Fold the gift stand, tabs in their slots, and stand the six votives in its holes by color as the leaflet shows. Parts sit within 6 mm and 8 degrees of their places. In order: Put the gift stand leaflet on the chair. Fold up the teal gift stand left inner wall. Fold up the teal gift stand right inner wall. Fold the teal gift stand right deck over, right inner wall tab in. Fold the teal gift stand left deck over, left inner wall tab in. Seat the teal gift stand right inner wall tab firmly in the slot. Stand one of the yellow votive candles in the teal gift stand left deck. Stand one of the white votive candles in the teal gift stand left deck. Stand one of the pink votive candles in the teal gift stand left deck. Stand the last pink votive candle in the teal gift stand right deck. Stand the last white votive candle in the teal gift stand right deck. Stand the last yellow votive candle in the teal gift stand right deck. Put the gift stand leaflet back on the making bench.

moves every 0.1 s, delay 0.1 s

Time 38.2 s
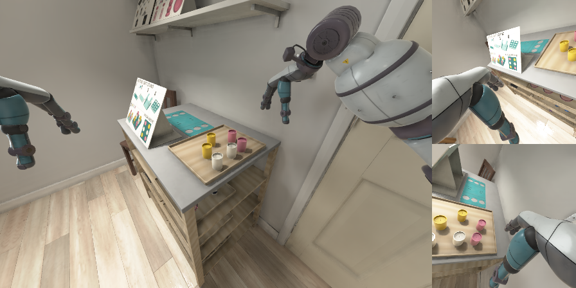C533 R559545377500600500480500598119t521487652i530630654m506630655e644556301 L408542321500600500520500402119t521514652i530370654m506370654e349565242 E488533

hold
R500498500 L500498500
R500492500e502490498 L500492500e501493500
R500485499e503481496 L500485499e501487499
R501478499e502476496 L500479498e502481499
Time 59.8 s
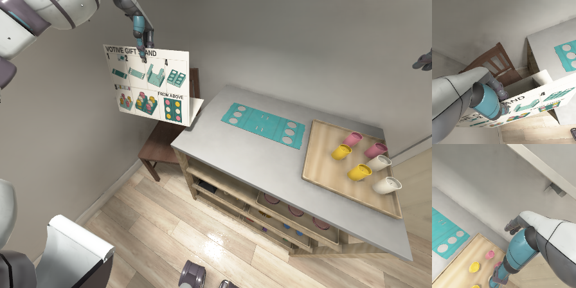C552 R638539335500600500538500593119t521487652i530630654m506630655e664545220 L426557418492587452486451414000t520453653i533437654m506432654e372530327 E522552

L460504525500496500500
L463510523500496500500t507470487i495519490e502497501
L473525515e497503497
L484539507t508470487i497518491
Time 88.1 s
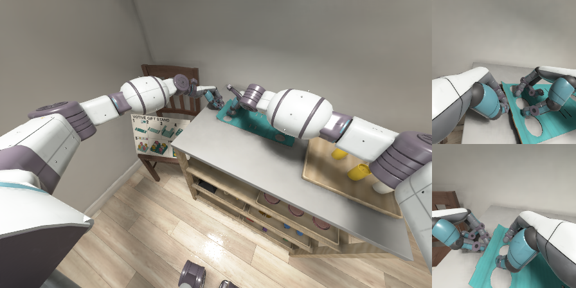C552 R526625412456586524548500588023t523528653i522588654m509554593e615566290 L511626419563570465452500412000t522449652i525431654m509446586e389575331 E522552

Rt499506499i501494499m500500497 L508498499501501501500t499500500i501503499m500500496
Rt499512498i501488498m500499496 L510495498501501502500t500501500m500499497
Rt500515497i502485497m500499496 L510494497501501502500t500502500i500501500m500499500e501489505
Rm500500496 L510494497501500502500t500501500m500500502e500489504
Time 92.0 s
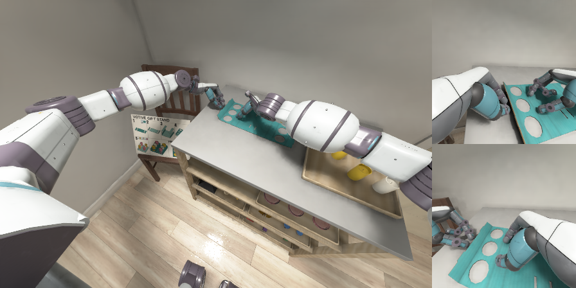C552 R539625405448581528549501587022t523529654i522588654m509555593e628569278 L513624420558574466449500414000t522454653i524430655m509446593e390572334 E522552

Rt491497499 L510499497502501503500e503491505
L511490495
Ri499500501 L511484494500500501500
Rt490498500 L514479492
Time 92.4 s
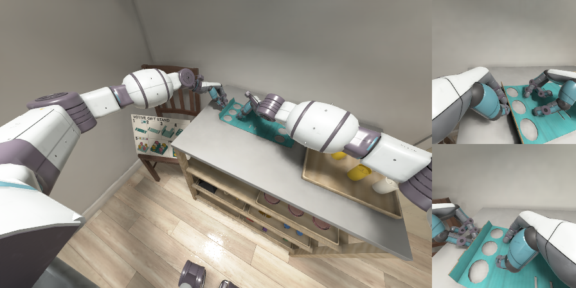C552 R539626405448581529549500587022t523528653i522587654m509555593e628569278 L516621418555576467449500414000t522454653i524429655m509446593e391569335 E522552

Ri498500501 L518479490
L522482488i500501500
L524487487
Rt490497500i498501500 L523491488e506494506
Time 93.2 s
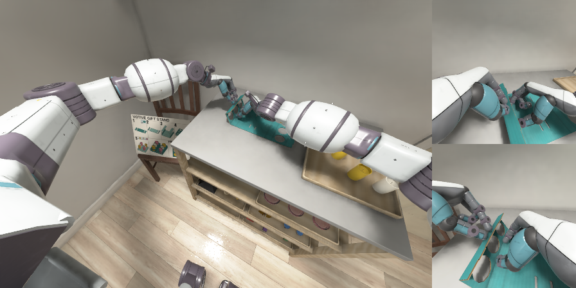C552 R539625405448580529549501587021t522529653i522587655m509555593e628569278 L525610413555577467449500414000t522454653i524430655m509446593e392564337 E522552

R500509500499501498500t489496500i498501500 L478512514500500501500
R500499499499502497500 L481501512503500506500
R504486496498503494500t495500500i499499500 L487486510506500511500e496477504
R514473491496502491500t501506500i501495500 L498472503509500514500
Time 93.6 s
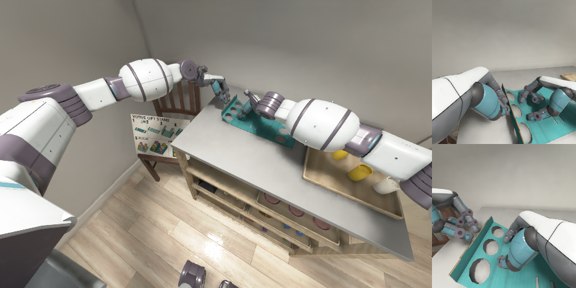C552 R539623403452583528551501586023t515528653i522588655m509555593e628566278 L517611417549582470449500414000t522454653i524429656m509446593e390560336 E522552

R523463487494501488500t506508500i501495500 L507467496510500516500i500500499
R527460484492500486500t504507500i500495500 L514470491509500516500
R524464487492499488500t502505500i500495500 L516477491508500513500
R513480493495499493500t501505500i501495500 L510489495504500507500
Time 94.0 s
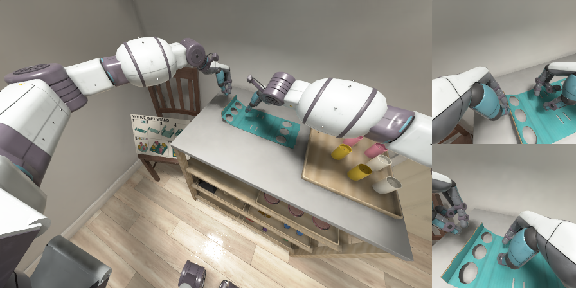C552 R549609398466591522552499585013t521536653i523583655m509555593e632555279 L520600416532593481449500414000t522454653i524430655m509446593e392552340 E522552

R504495498497500497500t501505500i501495500 L503499499501500503500
Rt500505500i500495500 L499502501
Rt500505500i500495500
Rt500505500i501495500
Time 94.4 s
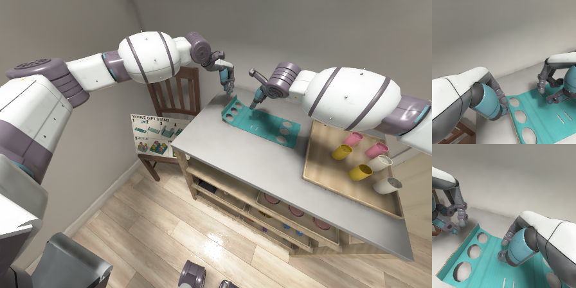C552 R551606397469593518552501585003t521542654i524576655m509555593e633549278 L521598415528595484449500414000t522454653i524430655m509446593e394550341 E522552

Rt500502499i500498499
Rt501512496i502488496m500500498 L501500499
Rt500501500i500498500m499500500 L501500498
Rt500503499i500498499m500500499
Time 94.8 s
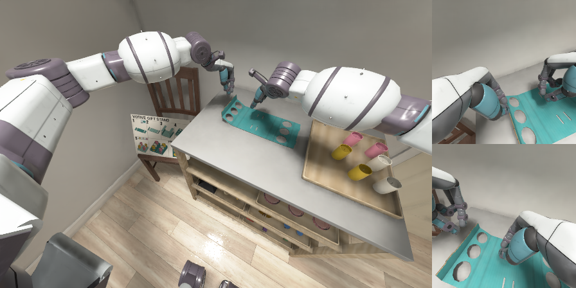C552 R551606397469594518552501586000t522550652i525568653m509555592e633549279 L522598415528595483449500414000t522454653i524430655m509446593e394550341 E522552

Rt501512496i502490496m500500497
Rt502521492i503481492m500500496
Rt502517494i503484494m500500496 L500501499
Rm500500496 Li500499501
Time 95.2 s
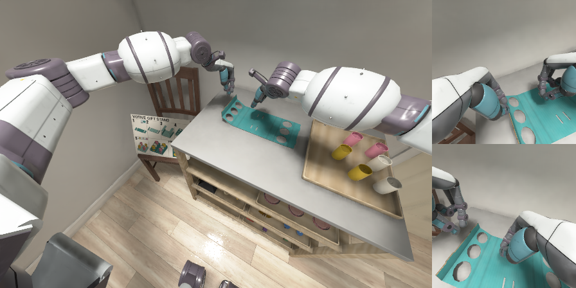C552 R551606397469594518552501586000t521552651i525566653m508555589e633549279 L522598414528595483449500414000t522454653i524430655m509446593e394550341 E522552

Rm500500496 Lt499509502i498488503
Rm500500496 Lt499528503i497468503
Rm500500496 Lt500540502i498461501
Rm500500496 Lt501540499i499459496
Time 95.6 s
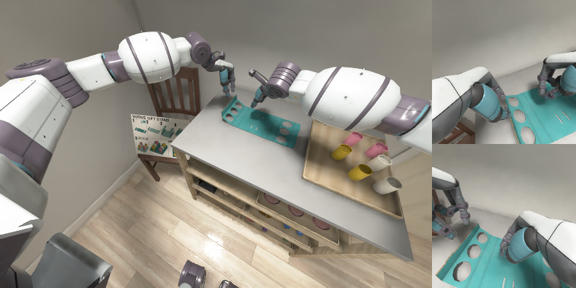C552 R551606397469594518552501586000t522552651i526566653m508555583e633549279 L522598414528595483449500414038t521480657i522399658m509446593e394550341 E522552

Rm500500496 Lt501529496
R501500500m500501497 Lt500520496i500485496
hold
hold
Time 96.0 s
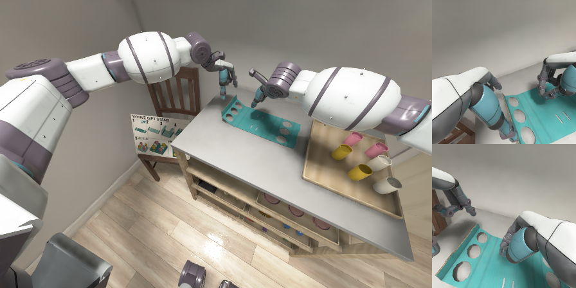C552 R551606397470594518552501586000t522552651i526566653m508556579e633549278 L522598414528595483449500414083t521512652i521372653m509446593e394550341 E522552

Rt500493502i499504502m500499507
Rm500499514
R505500496501500501500 L505500496t500494501i500502501
R520498487502500503500m500500507 L522502484501500503500t500490501i500506502e511497506
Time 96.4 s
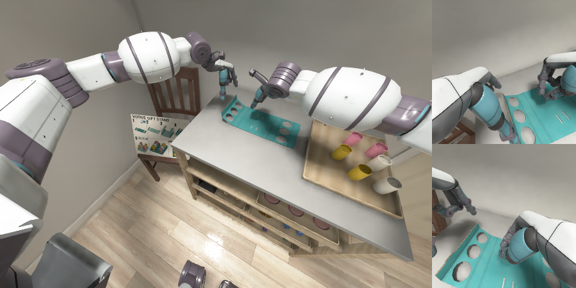C552 R552606396469593518552500586000t522546653i525570655m509554591e634549277 L522598413528595483449500414083t521512652i521371653m509446593e395550341 E522552

R536496479503499505500e531500463 L538504472503500505500t500488501i500508502e522497511
R545496475504499507500e535500454 L546504468504500506500t500489500i500510501e529499514
R545497474504500508500 L546504470504499507500t500490500i500510500e533500514
R542498475504500507500 L544503471504499506500t500490500i500510499e536500514
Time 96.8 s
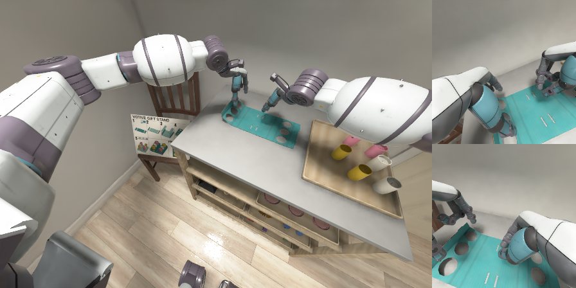C552 R566605388462590522551500586000t522546653i525570655m509554593e644549265 L537600403521597487449500414063t521498653i522383655m509446593e401549345 E522552

R539497476504499507500 L541502470503500506500t500491499i500509500e537499513
R539497475504499507500 L541502468503500506500t501490493i500510498e539499512
R541496475504500507500 L543501467504500506500t502489485i500510492e543498512
R543498476504500507500 L544501467504499506500t502490483i501510486e547497511
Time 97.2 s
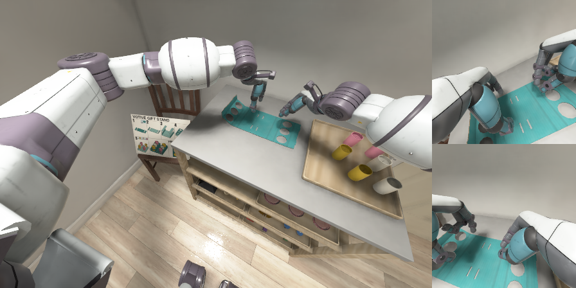C552 R584603377454584528551500586000t522546653i525570655m509554593e656550244 L555601390513599492450500413043t522484649i522397653m509446593e418549350 E522552

R543501476503499507500 L544504468503499506500t502494488i503509484e550498509
R542501476502499506500 L542511470503500506500t501494494i503508489e550502506
R540504476502500504500 L539520473503500505500t500492498i502508495e548507503
R532505480 L535527475502500504500t499490499i501509499e543512500
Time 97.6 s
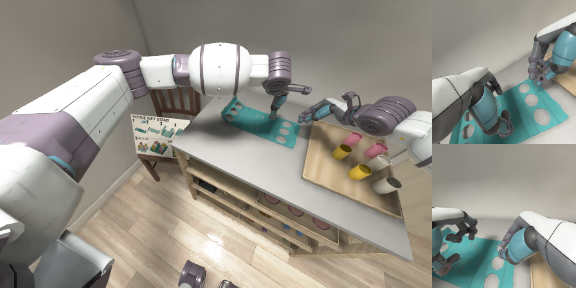C552 R603603366446578532550500586000t522546653i525570655m509554593e664548220 L575606375504600498451500413024t524473634i525411635m509446593e443550355 E522552

R523504486501500502500 L529530477502500503500i500505500e536514498
R511502493 L522528483t500496500i500505500e528514497
L515521491501500501500t501501500i501504500e519510498
L507510496t500501500
